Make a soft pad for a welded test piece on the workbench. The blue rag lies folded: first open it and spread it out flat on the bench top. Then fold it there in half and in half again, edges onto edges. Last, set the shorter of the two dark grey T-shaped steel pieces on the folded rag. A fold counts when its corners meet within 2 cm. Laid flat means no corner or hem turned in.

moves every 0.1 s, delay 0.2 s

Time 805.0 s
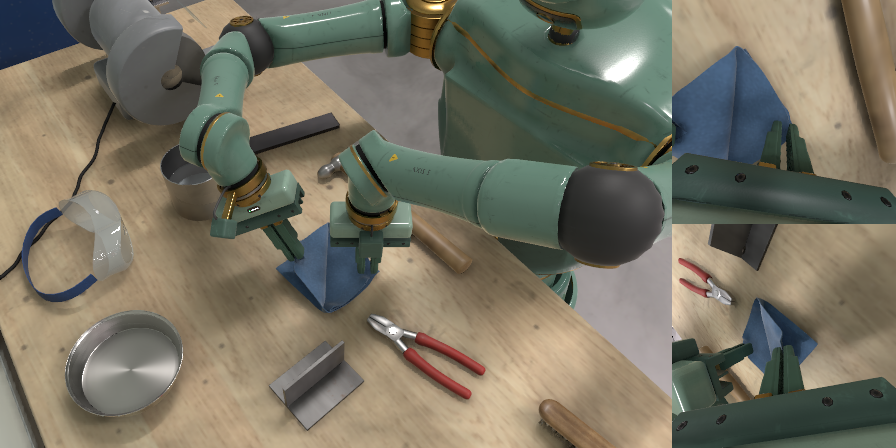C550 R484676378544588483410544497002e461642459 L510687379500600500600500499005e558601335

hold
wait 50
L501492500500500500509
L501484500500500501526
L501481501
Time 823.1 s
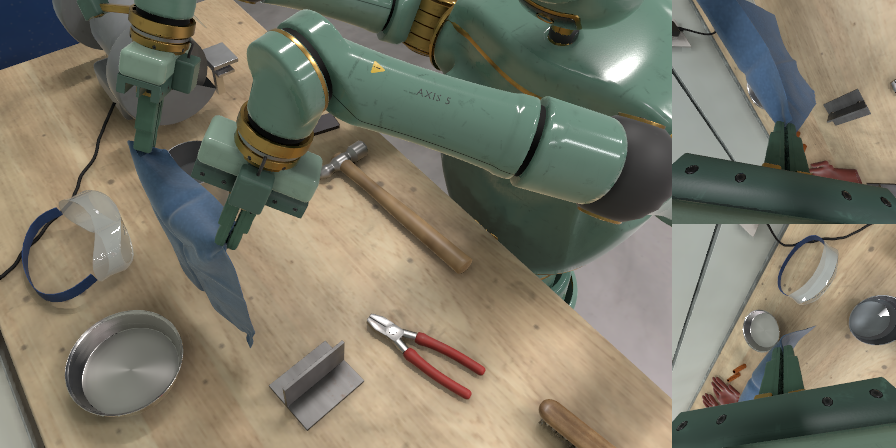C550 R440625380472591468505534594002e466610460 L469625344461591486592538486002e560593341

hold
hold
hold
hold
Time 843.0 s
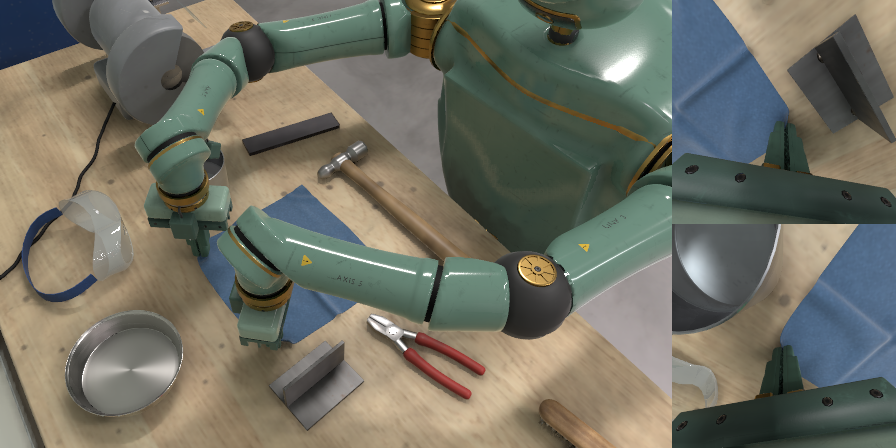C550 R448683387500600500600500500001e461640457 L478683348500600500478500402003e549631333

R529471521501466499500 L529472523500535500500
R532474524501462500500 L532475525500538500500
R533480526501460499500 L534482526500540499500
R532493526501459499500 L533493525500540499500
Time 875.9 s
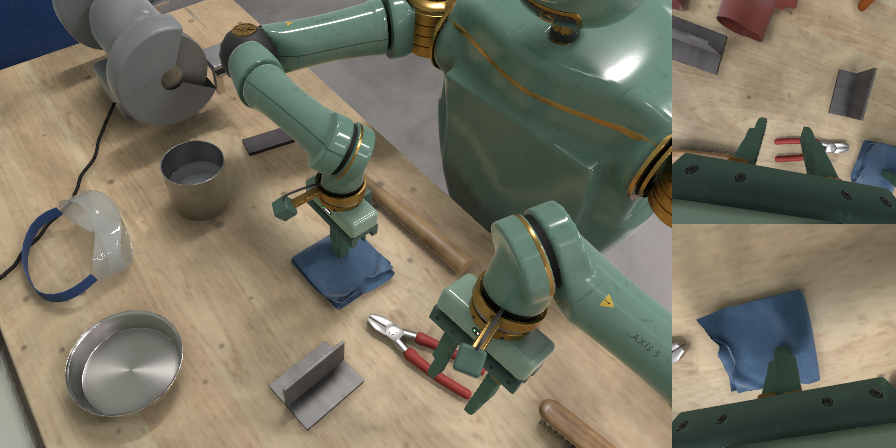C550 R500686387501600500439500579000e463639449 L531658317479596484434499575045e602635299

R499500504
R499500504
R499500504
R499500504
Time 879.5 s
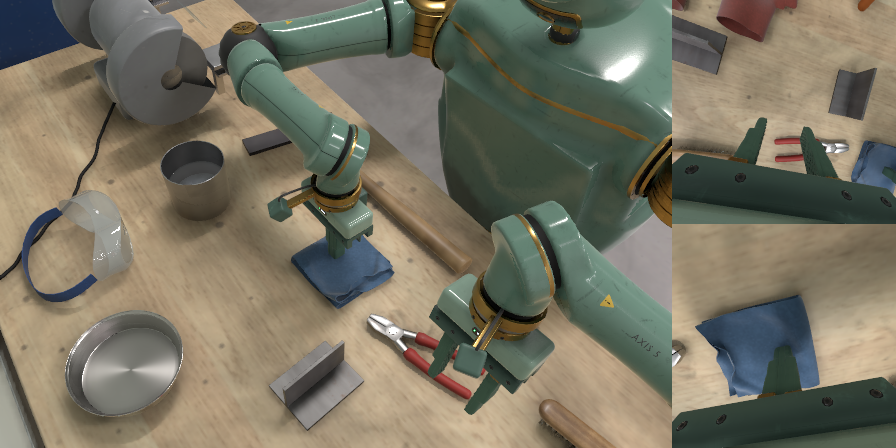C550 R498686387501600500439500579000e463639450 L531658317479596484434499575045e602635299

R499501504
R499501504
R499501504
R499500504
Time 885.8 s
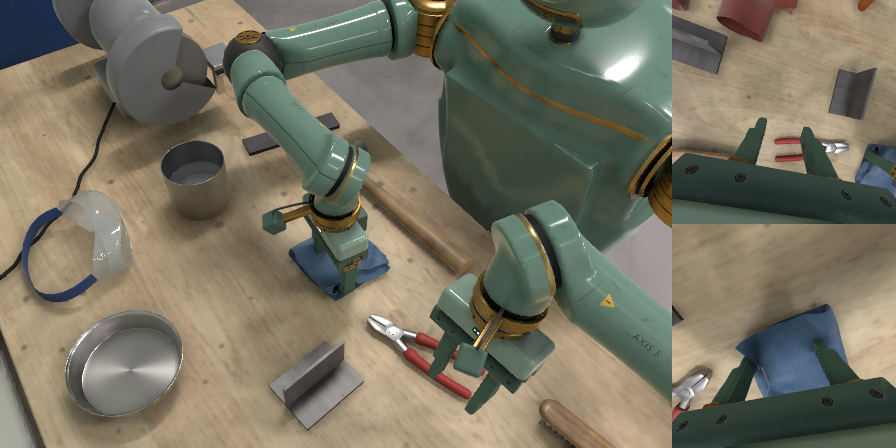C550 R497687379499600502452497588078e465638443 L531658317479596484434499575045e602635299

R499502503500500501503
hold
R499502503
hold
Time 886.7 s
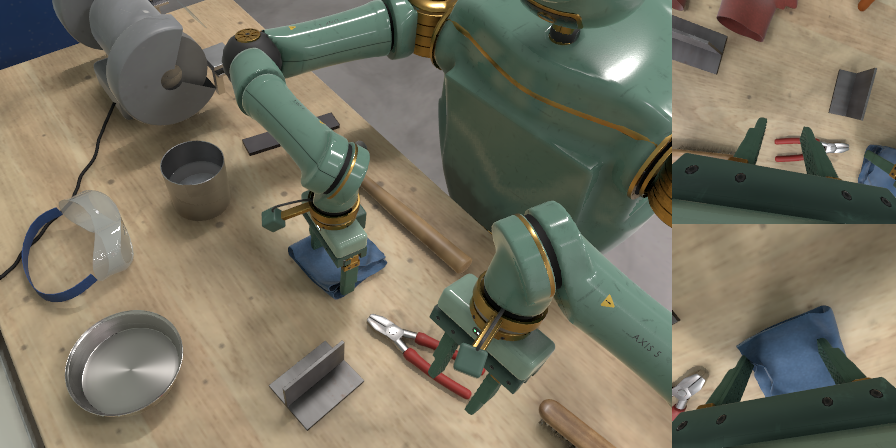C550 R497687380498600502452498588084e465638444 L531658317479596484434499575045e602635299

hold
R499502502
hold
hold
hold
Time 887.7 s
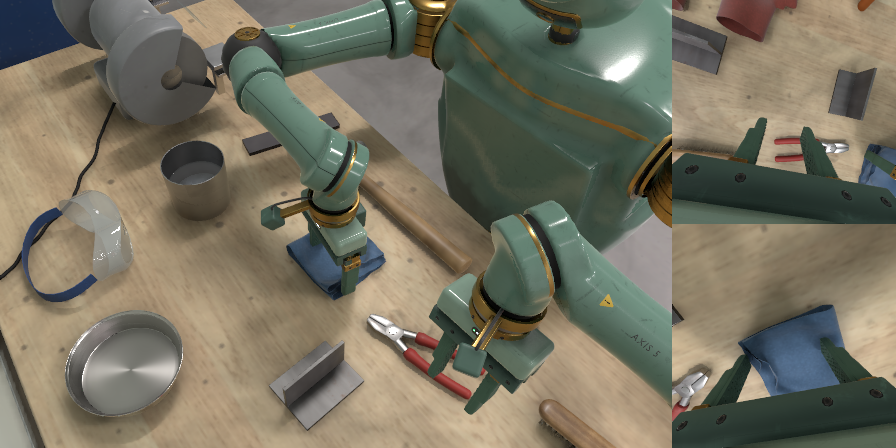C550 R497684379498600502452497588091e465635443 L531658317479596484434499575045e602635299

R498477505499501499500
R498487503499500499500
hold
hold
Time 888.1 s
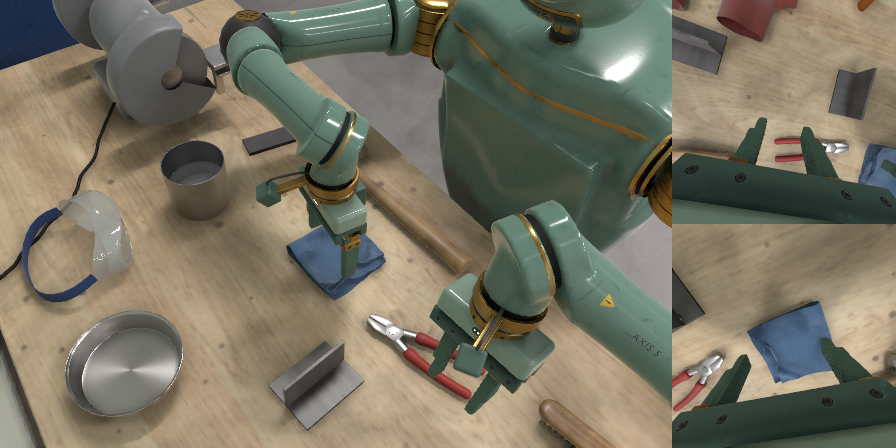C550 R496673381500600501453499588091e465629445 L531658317479596484434499575045e602635299

hold
hold
R496494509 L494501503501500499500
R492487518 L487504506502500498500
R485479529 L477507510503500496500
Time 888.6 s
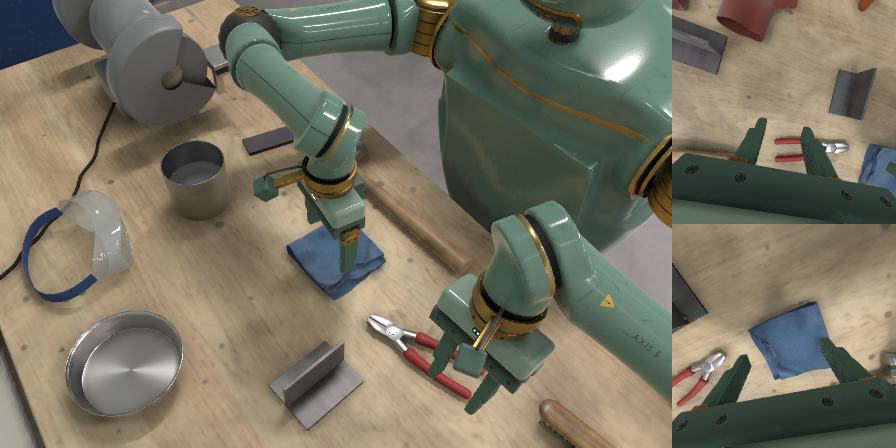C550 R496672381500600501452500588091e465629446 L531658317479596484434499575045e601635300

R480474538500500500494 L470509513503500495500
R476473546500498500500 L463510515504499495500
R474475551501497500489 L459512517505499494500
R472480553501495500500 L456513518506500494500
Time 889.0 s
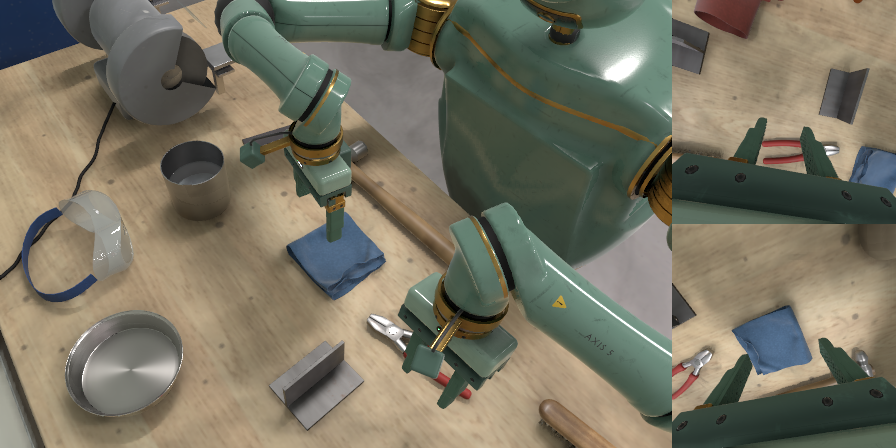C550 R489664394500600500452500588085e462623462 L520662321485598488434499575045e588635303

R471484554501493500490 L457513518505500494500
R473487552501492500500 L461512516504500495500
R476488548501493500496 L467510514504500496500
R481491537500495500500 L476507510503500497500
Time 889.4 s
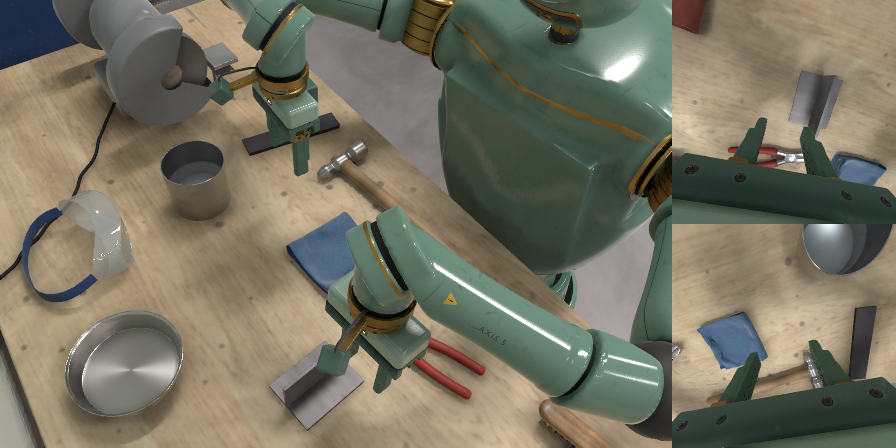C550 R478656416500600500445500583064e463620487 L502667328495600496433500574045e569635313

R487493525501497500500 L484505506502500498500
R494496513501498501500 L492502503
hold
hold
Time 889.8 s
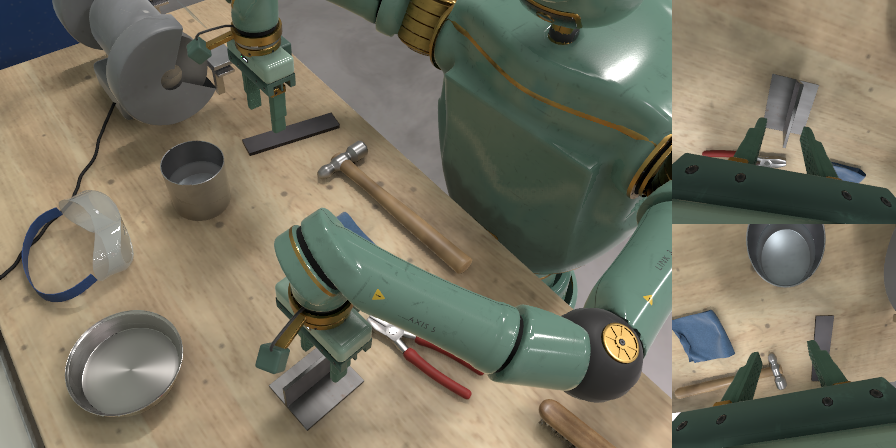C550 R470652429501600500439501580060e467620498 L493670332501600500433500574045e561636319

hold
L500500500500500500495
L499502501
L499504501e498507502
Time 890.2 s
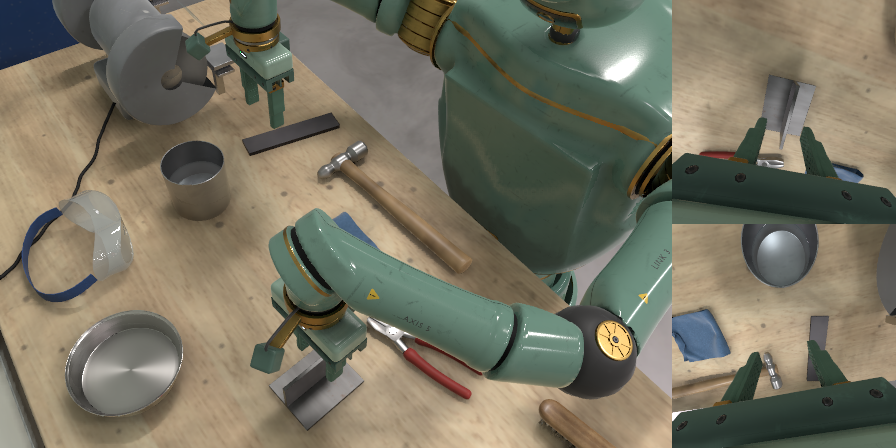C550 R470652430500600500439500579060e467620498 L493670332500600500433500574045e561636319

L499505501
L499505501
L498505502
L499505502500500501494
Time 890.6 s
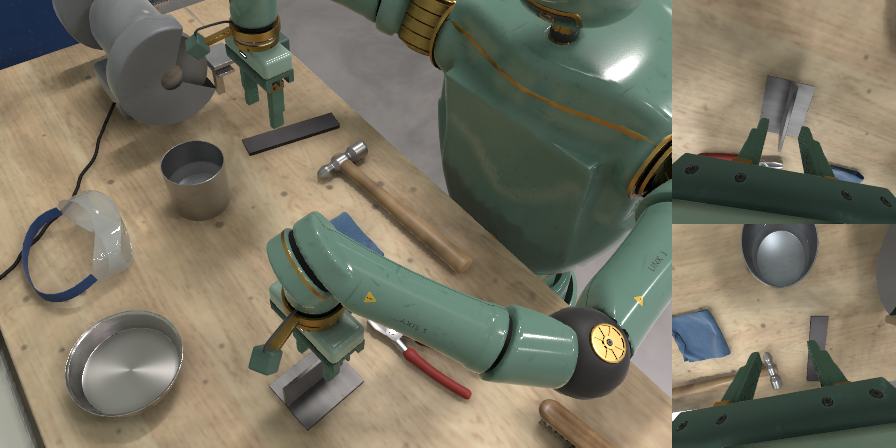C550 R470652429500600500439500579060e467620498 L492672332500600500433500574040e560638320

L500505501
L501505500500500500500
L500505500
L500505501
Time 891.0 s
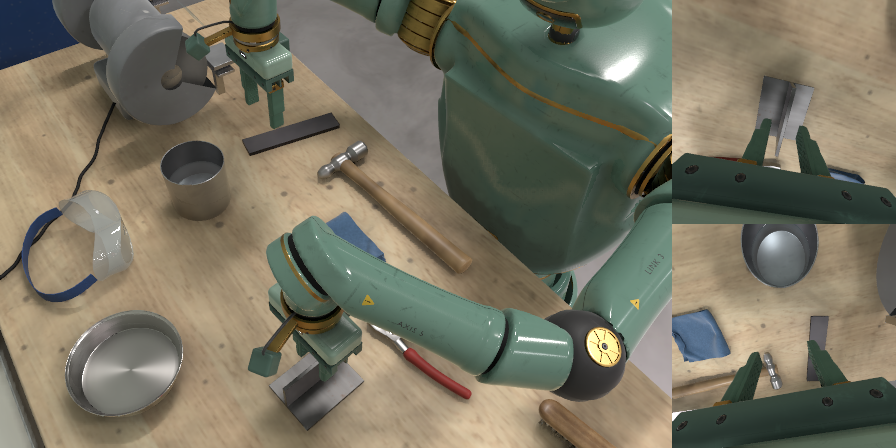C550 R470652429500600500439500579060e467620498 L492674333499600500433500574034e560640320

L500505501500500500494
L501506500
L501506500
L501505500
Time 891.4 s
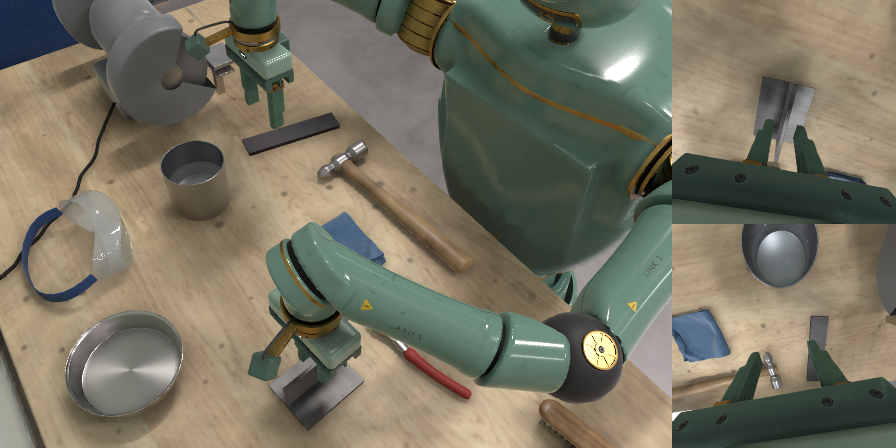C550 R470652429500600500439500579060e467620498 L492677333500600500433500574028e560642320

L500505500
L500505500500500500494
L500505501
L501505501
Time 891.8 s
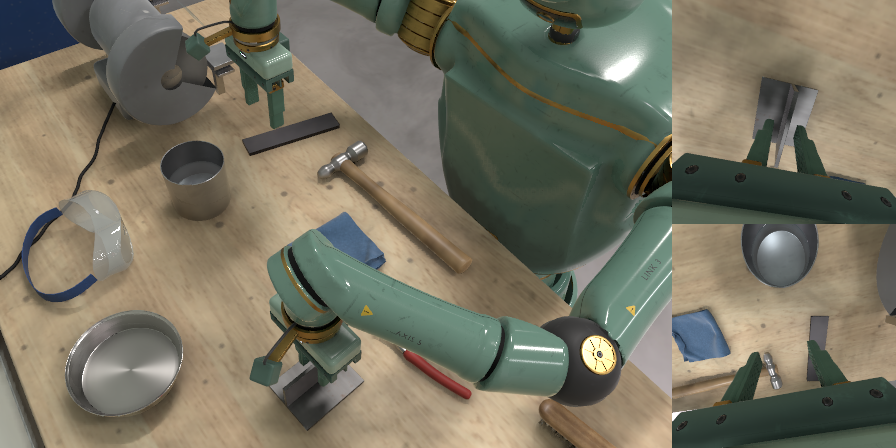C550 R470652429500600500439500579060e467620498 L492679333500600500433500574021e560644320

L501506500
L501506500
L500504500
hold
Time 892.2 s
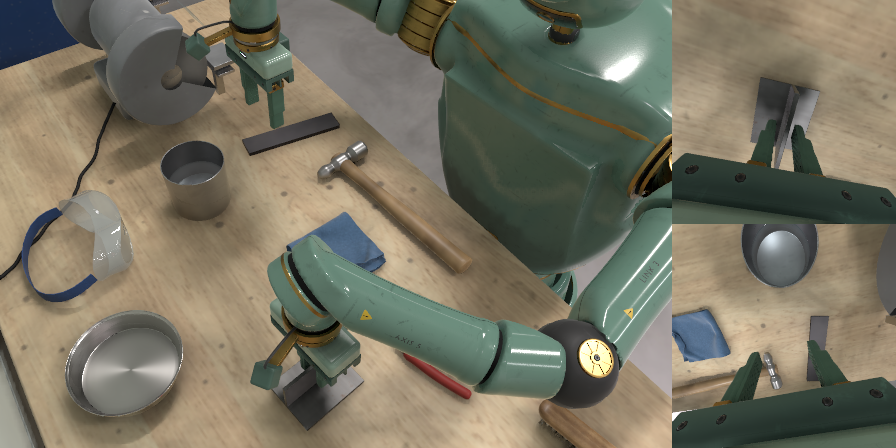C550 R470652429500600500439500579060e467620498 L492682333500600500433500574022e561646320

hold
L501500501500500500478
hold
hold
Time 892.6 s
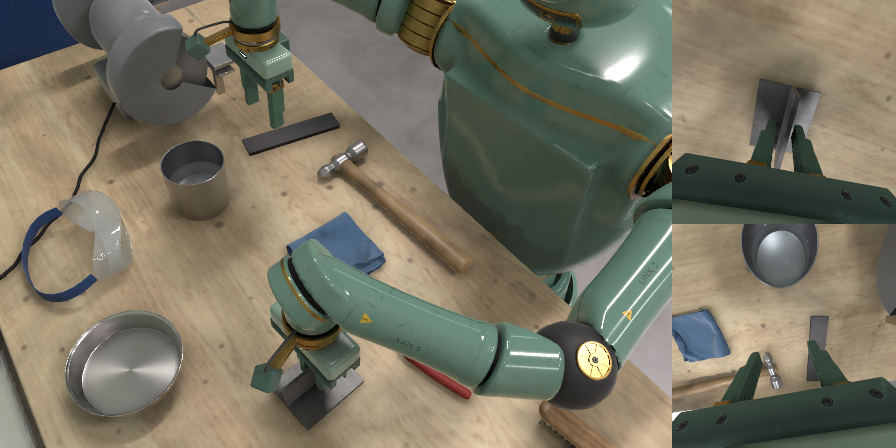C550 R470652429500600500439500579060e467620498 L492683333500600500433500574020e561646320

hold
hold
hold
L501492505
L502484511
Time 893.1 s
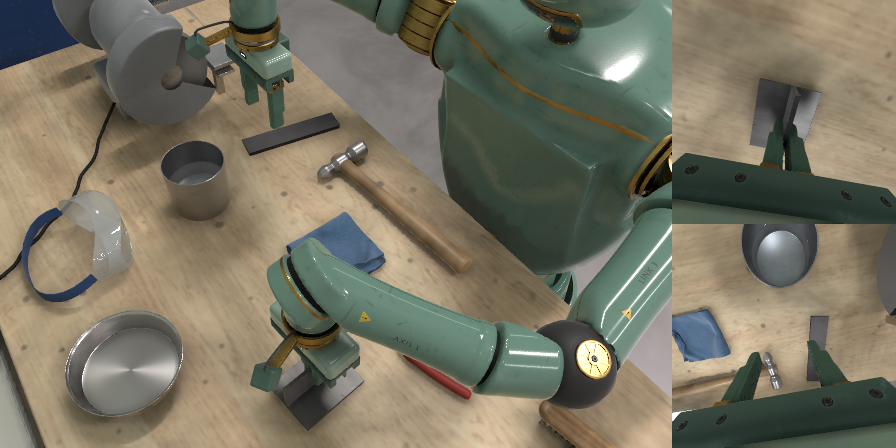C550 R470652429500600500439500579060e467620498 L492683333501600500433501574005e560646320

L503475517
L504471524
L504476533500501500500
L505484542500502500500
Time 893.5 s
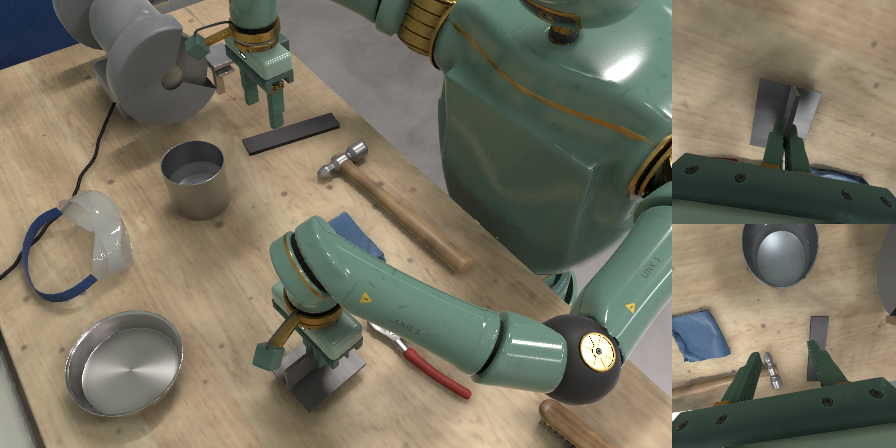C550 R470652429500600500439500579060e467620498 L493675340500600500433500574005e560640320

L505492548500503500500
L506495550
L506497551500502500500
L506497551500503500500e485498518
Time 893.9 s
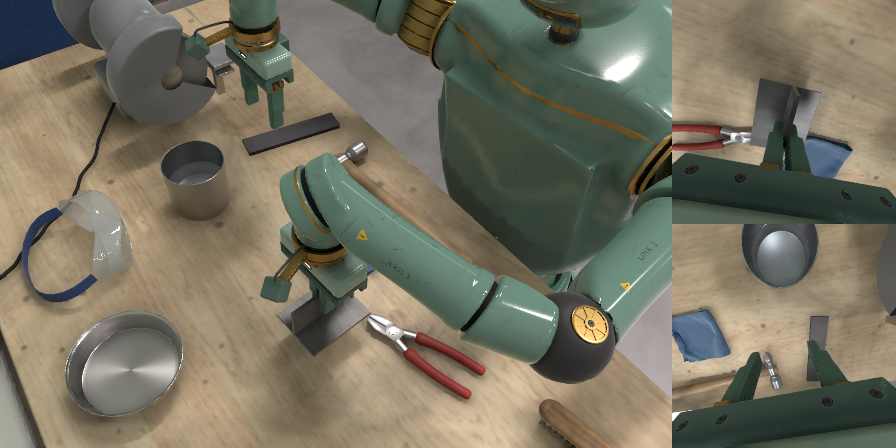C550 R470652429500600500439500579060e467620498 L494671358500600500435500576005e556635324

L505497551500503501500e484499520
L505499549e485497521
L505504539500502500500
L504511528
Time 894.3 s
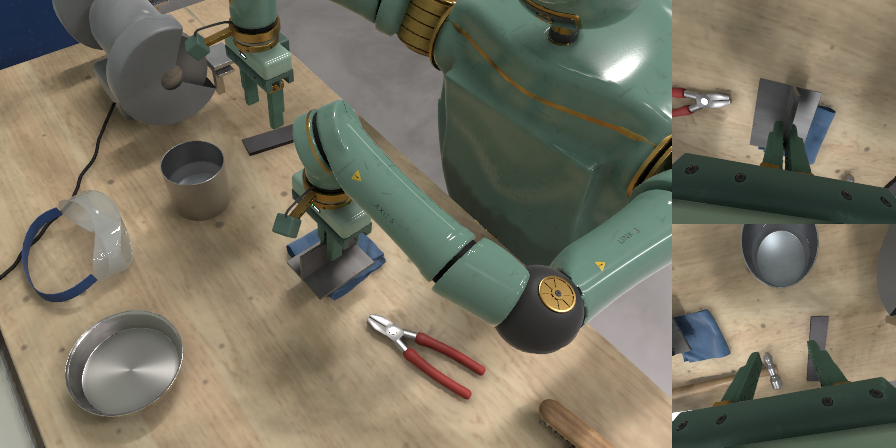C550 R470652429500600500439500579060e467620498 L496671379499600500438499578005e549634332

L502516515501501500500
L500516505
L501509500
hold
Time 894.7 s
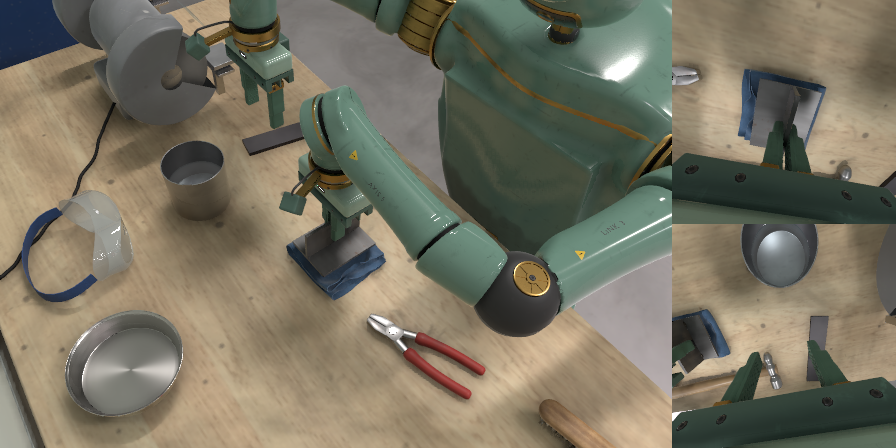C550 R470653429500600500439500579060e467620498 L497678387499600501439499579005e547638336

L501498500
hold
L500499500
L500500500
L501502500
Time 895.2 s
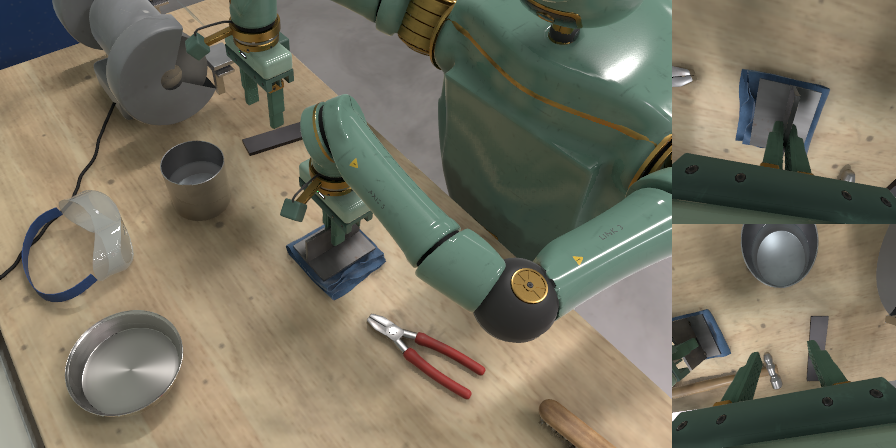C550 R470652429500600500439500579060e467620498 L497679387499600501439499579005e547639336

L501504500
L501504500
L501504500
L501504500
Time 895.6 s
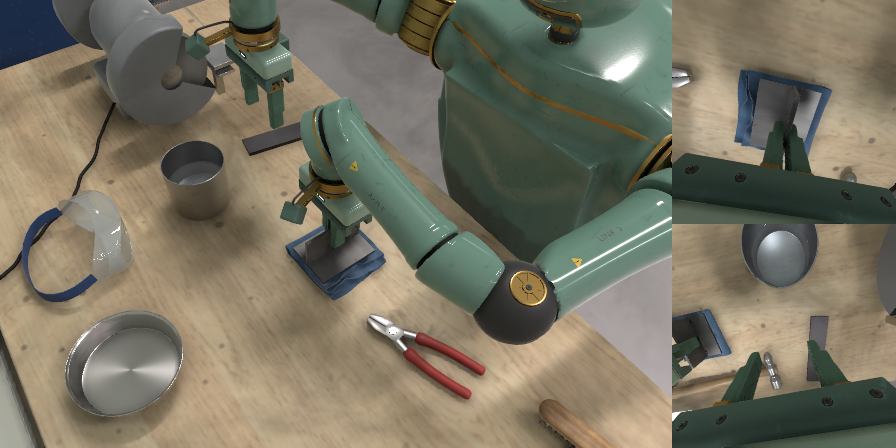C550 R470652429500600500439500579060e467620498 L497681387499600501439499579005e547641336

L501504500
L501498500
hold
hold
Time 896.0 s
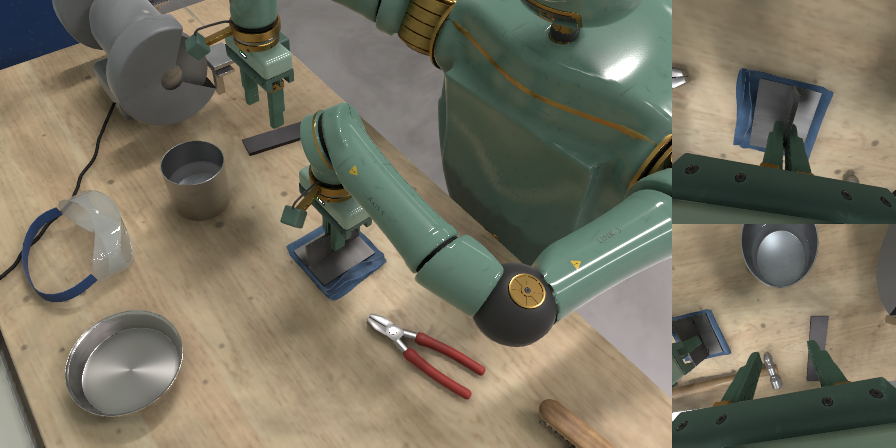C550 R470652430500600500439500579060e467620498 L497682387500600501439499579005e547641336

hold
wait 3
L500499501
hold
hold
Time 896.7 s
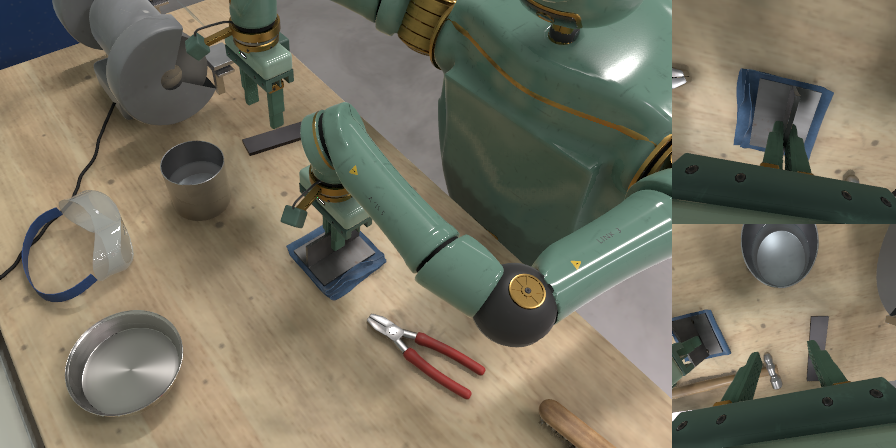C550 R470652429500600500439500579060e467620498 L497681387499600501439499579005e547641336

hold
L501501500500500500514
hold
hold
L500500500500500501509
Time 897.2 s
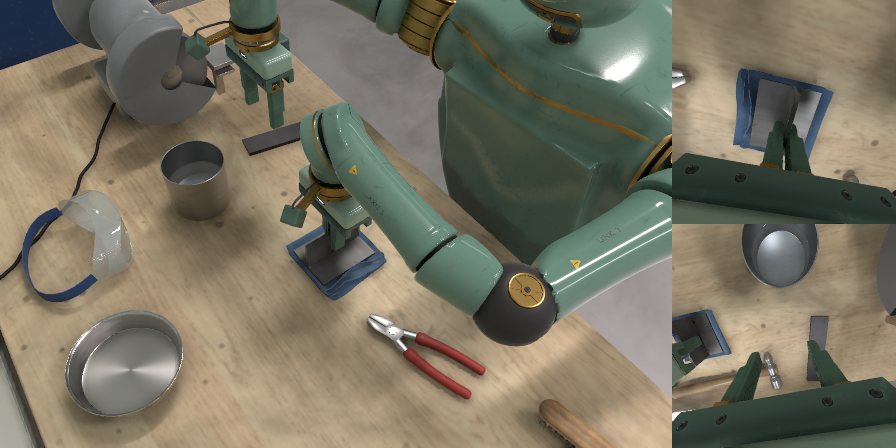C550 R470652429500600500439500579060e467620498 L497682387500600501439499579019e547641336

hold
L500498500
L501492500
L501483501
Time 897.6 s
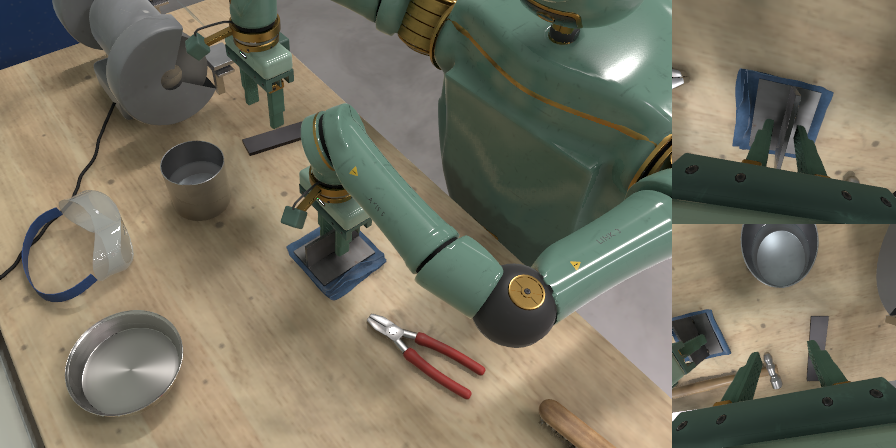C550 R470652429500600500439500579060e467620498 L497682387499600501439499579028e547641336

L501472501
L502463499500500500505
L509464491499500501500
L518469481498500501506
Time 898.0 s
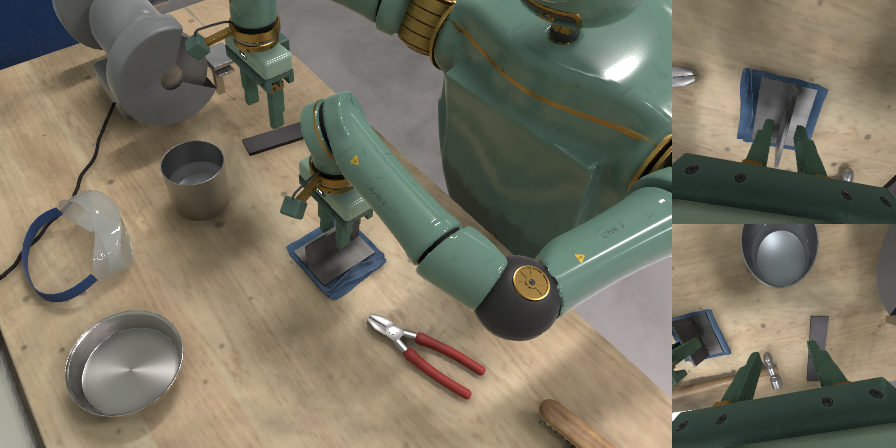C550 R470652429500600500439500579060e467620498 L497674387499600501439499579028e547633336

L529476468498500502500
L537482459497500503507e535488461
L541485454497500503500e542492459
L541486454496500503506e545493462
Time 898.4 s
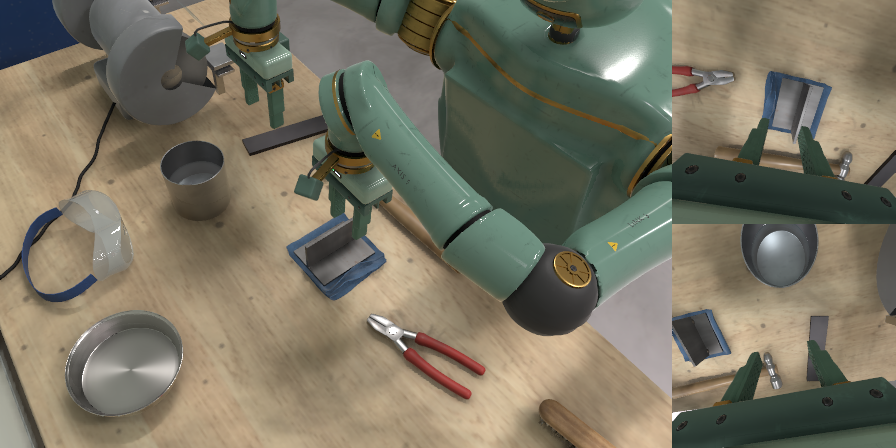C550 R470652430500600500439500579060e467620498 L506662377496600498439499579046e557624324

L541486454496500503500
L541486454496500503506
L539486457497500503500
L536488461497500502500
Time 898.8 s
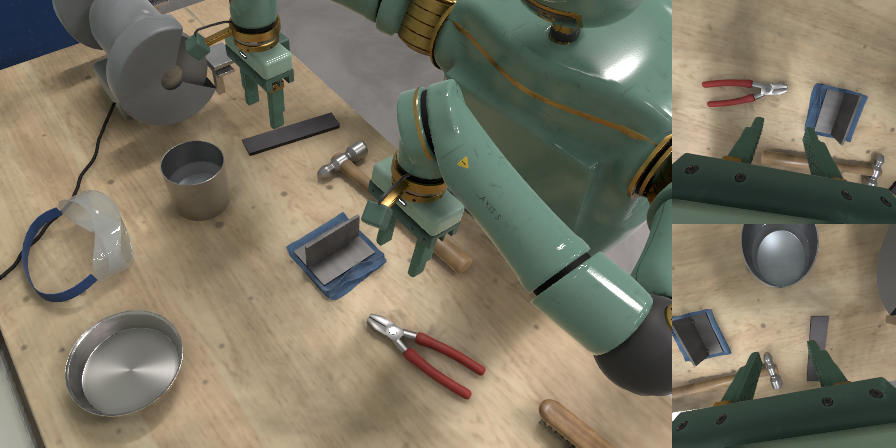C550 R470652430500600500439500579060e467620498 L522656358490599493439499579058e578622309

L528491470497500501500
L519493479
L509497489499500500500
L503499496499500500505
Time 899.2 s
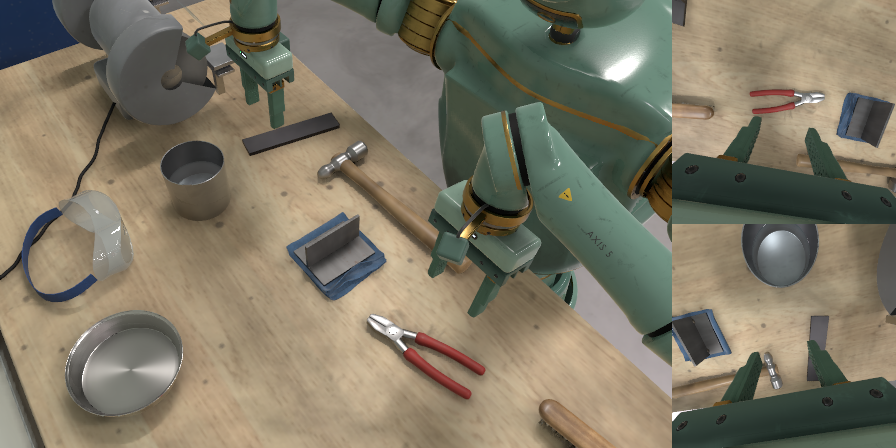C550 R470652429500600500439500579060e467620498 L536651344486598490439500580058e595621303

hold
L501500501500500500497
hold
hold
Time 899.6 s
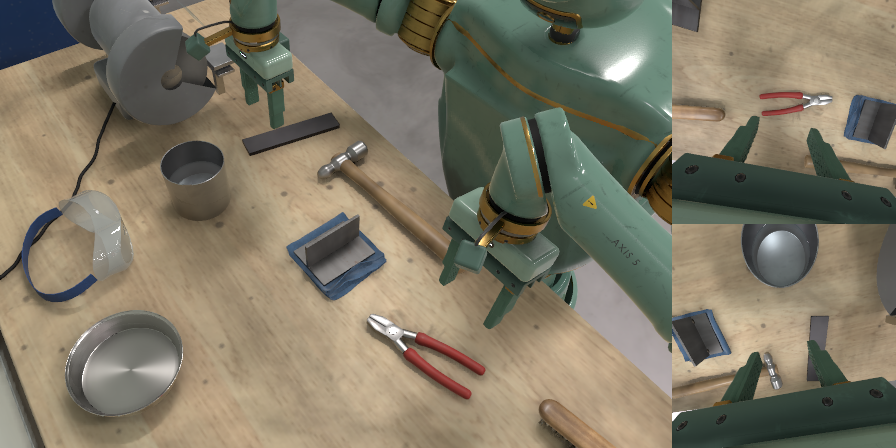C550 R470652429500600500439500579060e467620498 L537651342486598489439500580063e596621302

hold
hold
hold
hold
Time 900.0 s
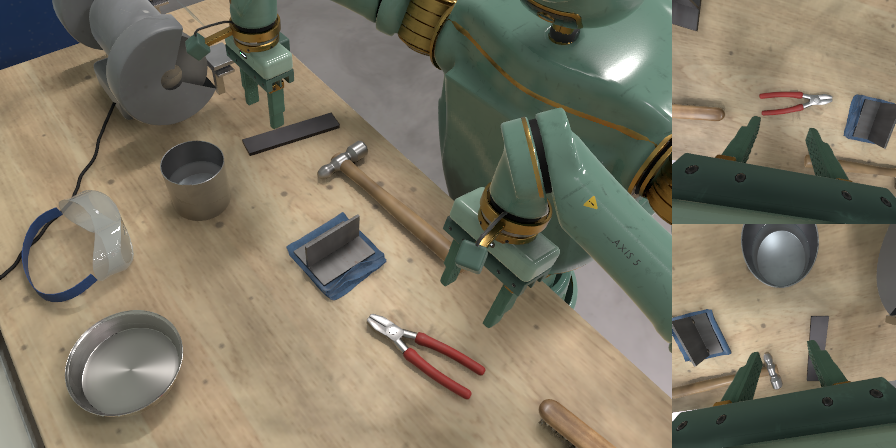C550 R470652429500600500439500579060e467620498 L537651342486598489439500579060e596621302

hold
hold
hold
hold
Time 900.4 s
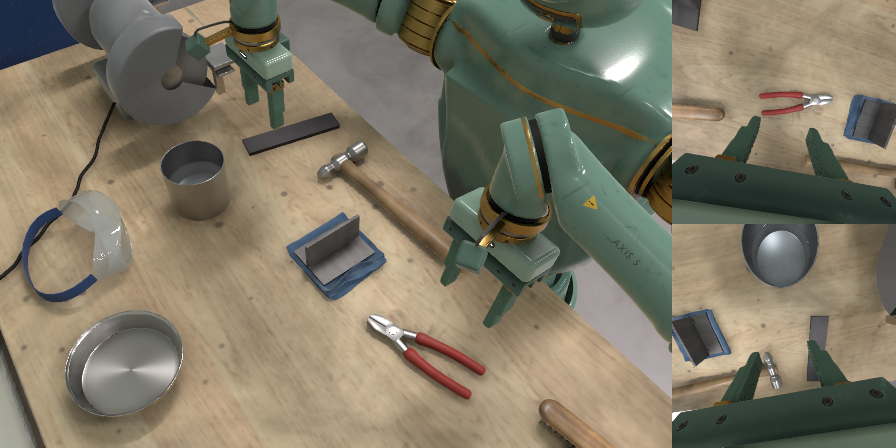C550 R470652429500600500439500579060e467620498 L537651342486598489439500579060e596621302

hold
hold
hold
hold
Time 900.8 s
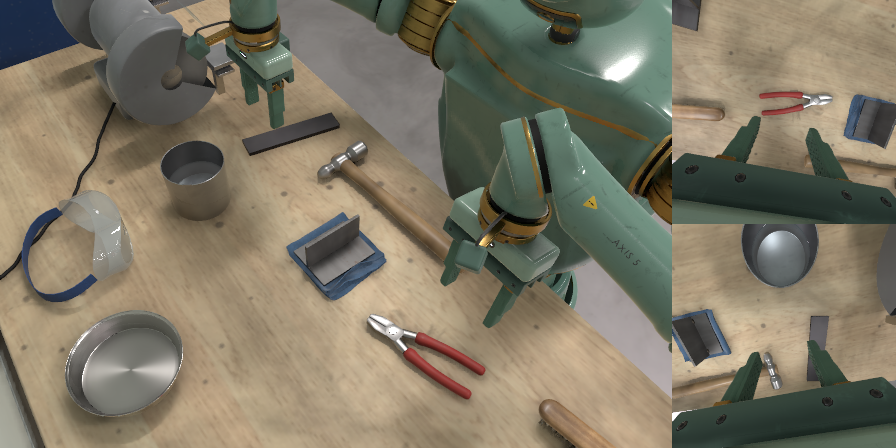C550 R470652429500600500439500579060e467620498 L537651342486598489439500579060e596621302

done
